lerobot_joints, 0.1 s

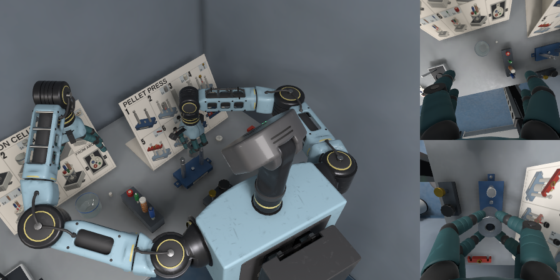R joints 89 17 -89 80 89 -91 48, 502 -26 164, -1 -1 -100, 96 27 -1, 14, tips 20 -14 128, 19 16 130, -19 14 129, -19 -15 129. L joints 108 56 -79 84 -82 116 -59, 488 335 361, 0 0 -100, 0 -100 0, 112, tips 19 66 131, 19 -66 131, -19 -66 131, -19 66 131. Torso joints 751. Base. Camera -254 312 1165, 57 -31 -76, -48 -88 0
{"right_j1.pos": 88.5, "right_j2.pos": 16.6, "right_j3.pos": -88.5, "right_j4.pos": 80.4, "right_j5.pos": 88.6, "right_j6.pos": -91.2, "right_j7.pos": 48.2, "right_grip.pos": 12, "right_thumb_x.pos": 19.8, "right_thumb_y.pos": -14.2, "right_thumb_z.pos": 128.5, "right_index_x.pos": 18.6, "right_index_y.pos": 15.9, "right_index_z.pos": 129.5, "right_middle_x.pos": -18.6, "right_middle_y.pos": 13.9, "right_middle_z.pos": 129.1, "right_ring_x.pos": -18.6, "right_ring_y.pos": -14.9, "right_ring_z.pos": 129.3, "left_j1.pos": 107.5, "left_j2.pos": 56.2, "left_j3.pos": -79.3, "left_j4.pos": 84.3, "left_j5.pos": -82.1, "left_j6.pos": 115.8, "left_j7.pos": -59.1, "left_grip.pos": 100, "left_thumb_x.pos": 18.6, "left_thumb_y.pos": 66.1, "left_thumb_z.pos": 131.0, "left_index_x.pos": 18.6, "left_index_y.pos": -66.1, "left_index_z.pos": 131.0, "left_middle_x.pos": -18.6, "left_middle_y.pos": -66.1, "left_middle_z.pos": 131.0, "left_ring_x.pos": -18.6, "left_ring_y.pos": 66.1, "left_ring_z.pos": 131.0, "t1.pos": 751.0, "forward.pos": 0.0, "left.pos": 0.0, "turn_left.pos": 0.0}

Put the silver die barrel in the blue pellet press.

{"right_j1.pos": 82.9, "right_j2.pos": 15.3, "right_j3.pos": -92.3, "right_j4.pos": 78.8, "right_j5.pos": 84.0, "right_j6.pos": -84.6, "right_j7.pos": 48.3, "right_grip.pos": 0, "right_thumb_x.pos": 18.3, "right_thumb_y.pos": 9.8, "right_thumb_z.pos": 115.2, "right_index_x.pos": 18.6, "right_index_y.pos": -23.8, "right_index_z.pos": 100.6, "right_middle_x.pos": -18.6, "right_middle_y.pos": -23.6, "right_middle_z.pos": 102.2, "right_ring_x.pos": -18.6, "right_ring_y.pos": 23.6, "right_ring_z.pos": 100.6, "left_j1.pos": 107.2, "left_j2.pos": 56.5, "left_j3.pos": -79.4, "left_j4.pos": 84.8, "left_j5.pos": -82.1, "left_j6.pos": 115.5, "left_j7.pos": -58.9, "left_grip.pos": 100, "left_thumb_x.pos": 18.6, "left_thumb_y.pos": 66.1, "left_thumb_z.pos": 131.0, "left_index_x.pos": 18.6, "left_index_y.pos": -66.1, "left_index_z.pos": 131.0, "left_middle_x.pos": -18.6, "left_middle_y.pos": -66.1, "left_middle_z.pos": 131.0, "left_ring_x.pos": -18.6, "left_ring_y.pos": 66.1, "left_ring_z.pos": 131.0, "t1.pos": 754.0, "forward.pos": 0.0, "left.pos": 0.0, "turn_left.pos": 0.0}
